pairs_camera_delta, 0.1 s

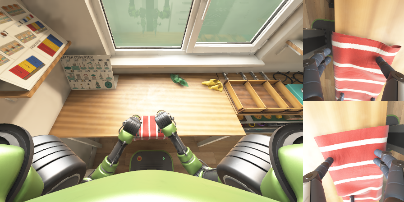R 66 175 773, 0 58 82, -4 82 -58, 99, tips 0 -59 146, 12 57 146, -12 57 146. L -103 205 755, 0 58 81, -3 -81 58, 109, tips 0 64 145, 12 -63 147, -12 -63 147. Base. Head 0 58. Camera 1549, 0 -53 -85

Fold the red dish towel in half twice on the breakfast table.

R: position x=+0 y=-3 z=+3 rotation rx=-0.9 ry=+0.0 rz=-0.1 grip=+8 thumb thumb_x=+0 thumb_y=-4 thumb_z=-1 index index_x=+0 index_y=+5 index_z=+0 middle middle_x=+0 middle_y=+5 middle_z=+0 | L: position x=+0 y=-9 z=+6 rotation rx=-0.8 ry=+0.0 rz=+0.0 grip=+1 thumb thumb_x=+0 thumb_y=+0 thumb_z=+1 index index_x=+0 index_y=+0 index_z=+0 middle middle_x=+0 middle_y=+0 middle_z=+0 | base forward=+0 left=+0 turn_left=+0.0
